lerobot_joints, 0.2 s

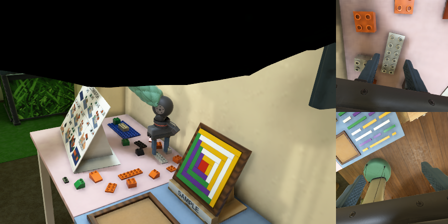R joints 65 71 -41 122 -84 115 -132, 599 -436 617, 0 0 -100, 0 -100 0, 110. L joints 77 44 -118 76 88 -52 -44, 818 393 40, 0 0 -100, -99 -17 0, 48. Torso joints 885. Base. Camera 423 -633 672, 35 86 -38, 93 -35 6
{"right_j1.pos": 64.9, "right_j2.pos": 71.4, "right_j3.pos": -41.4, "right_j4.pos": 121.8, "right_j5.pos": -83.8, "right_j6.pos": 114.7, "right_j7.pos": -131.7, "right_grip.pos": 100, "left_j1.pos": 76.9, "left_j2.pos": 43.6, "left_j3.pos": -118.0, "left_j4.pos": 76.3, "left_j5.pos": 88.3, "left_j6.pos": -51.6, "left_j7.pos": -44.4, "left_grip.pos": 43, "t1.pos": 884.6, "forward.pos": 0.0, "left.pos": 0.0, "turn_left.pos": 0.0}

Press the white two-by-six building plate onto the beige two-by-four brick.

{"right_j1.pos": 64.9, "right_j2.pos": 71.4, "right_j3.pos": -41.4, "right_j4.pos": 121.7, "right_j5.pos": -83.8, "right_j6.pos": 114.7, "right_j7.pos": -131.7, "right_grip.pos": 100, "left_j1.pos": 75.2, "left_j2.pos": 42.7, "left_j3.pos": -117.5, "left_j4.pos": 74.3, "left_j5.pos": 88.3, "left_j6.pos": -50.7, "left_j7.pos": -45.1, "left_grip.pos": 43, "t1.pos": 884.6, "forward.pos": 0.0, "left.pos": -0.1, "turn_left.pos": 0.0}
